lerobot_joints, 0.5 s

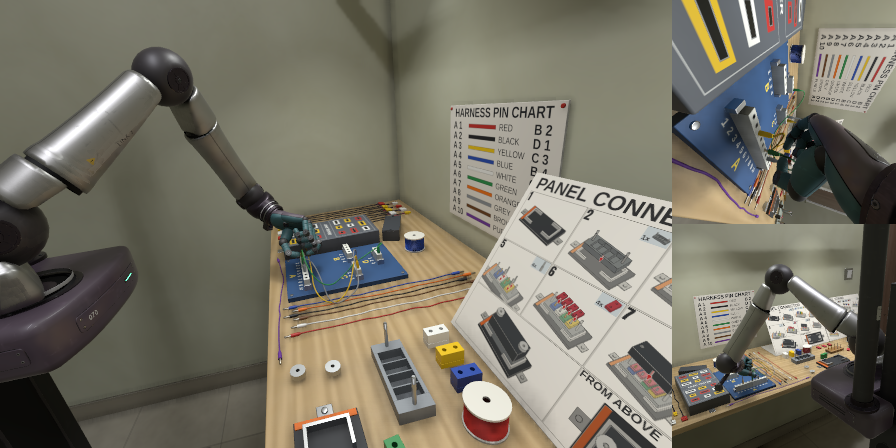R joints -38 56 16 92 -79 78 82, 488 209 66, 0 -79 -61, 100 0 0, 5, tips 17 33 107, 18 61 108, 6 43 74, -10 41 66, -22 39 60. Torso joints 664. Base. Camera 482 -495 405, 13 93 -35, 98 -18 -12
{"j1.pos": -37.5, "j2.pos": 56.4, "j3.pos": 15.9, "j4.pos": 91.7, "j5.pos": -79.0, "j6.pos": 78.0, "j7.pos": 82.3, "grip.pos": 5, "thumb_x.pos": 17.5, "thumb_y.pos": 32.7, "thumb_z.pos": 106.6, "index_x.pos": 18.1, "index_y.pos": 61.5, "index_z.pos": 108.0, "middle_x.pos": 6.4, "middle_y.pos": 43.1, "middle_z.pos": 73.6, "ring_x.pos": -9.7, "ring_y.pos": 40.6, "ring_z.pos": 65.9, "little_x.pos": -21.6, "little_y.pos": 39.3, "little_z.pos": 59.5, "t1.pos": 663.6, "forward.pos": 0.0, "left.pos": 0.0, "turn_left.pos": 0.0}

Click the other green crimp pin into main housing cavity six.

{"j1.pos": -37.6, "j2.pos": 56.6, "j3.pos": 15.9, "j4.pos": 91.6, "j5.pos": -79.1, "j6.pos": 77.9, "j7.pos": 82.3, "grip.pos": 0, "thumb_x.pos": 17.5, "thumb_y.pos": 37.7, "thumb_z.pos": 106.7, "index_x.pos": 18.8, "index_y.pos": 51.8, "index_z.pos": 108.1, "middle_x.pos": 6.4, "middle_y.pos": 43.2, "middle_z.pos": 73.9, "ring_x.pos": -9.8, "ring_y.pos": 40.5, "ring_z.pos": 65.4, "little_x.pos": -21.6, "little_y.pos": 38.9, "little_z.pos": 59.3, "t1.pos": 663.6, "forward.pos": 0.1, "left.pos": 0.0, "turn_left.pos": 0.0}
